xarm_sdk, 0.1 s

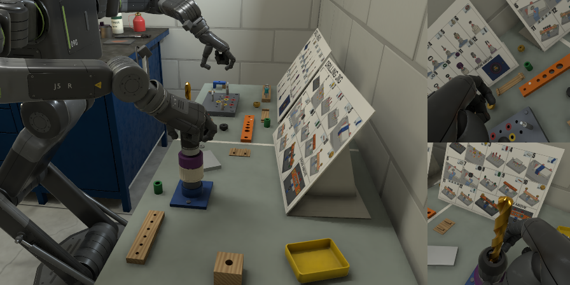R 435 -258 974, -7 46 -88, 99 15 -1, 52, tips 15 13 125, 24 81 126, 6 80 125, -10 41 65, -22 40 58. L 431 273 971, 0 -1 -100, -100 0 0, 33, tips 15 -14 108, 16 -80 109, 6 -44 74, -10 -41 66, -22 -40 60. Base. Camera 595 -978 1334, -13 88 -46, 99 14 -1
right.set_servo_cartesian([435.2, -257.6, 973.6, -179.5, -28.1, 98.2])
right.set_gripper_position(462)
right.move_thumb(15.1, 13.3, 124.6)
right.move_index(24.1, 80.7, 125.6)
right.move_middle(6.4, 80.3, 125.1)
right.move_ring(-10.3, 40.8, 64.7)
right.move_little(-21.9, 39.8, 58.1)
left.set_servo_cartesian([431.2, 272.6, 971.4, 180.0, -0.3, -90.1])
left.set_gripper_position(288)
left.move_thumb(15.2, -14.1, 107.8)
left.move_index(16.1, -79.8, 108.8)
left.move_middle(6.3, -43.6, 74.3)
left.move_ring(-9.9, -40.7, 65.6)
left.move_little(-21.6, -39.5, 59.7)
base.move(0.0, 0.0, 0.0)

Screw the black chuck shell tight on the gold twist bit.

right.set_servo_cartesian([437.2, -256.5, 974.3, -179.8, -28.0, 116.0])
right.set_gripper_position(465)
right.move_thumb(14.9, 12.7, 124.7)
right.move_index(24.1, 81.0, 125.5)
right.move_middle(6.6, 80.9, 125.6)
right.move_ring(-10.3, 40.7, 64.9)
right.move_little(-20.9, 39.9, 59.0)
left.set_servo_cartesian([431.3, 272.6, 971.3, 180.0, -0.3, -90.1])
left.set_gripper_position(290)
left.move_thumb(15.2, -14.0, 107.8)
left.move_index(16.1, -79.9, 108.8)
left.move_middle(6.3, -44.1, 74.6)
left.move_ring(-9.9, -40.7, 65.0)
left.move_little(-21.5, -39.5, 59.8)
base.move(0.0, -0.1, 0.0)
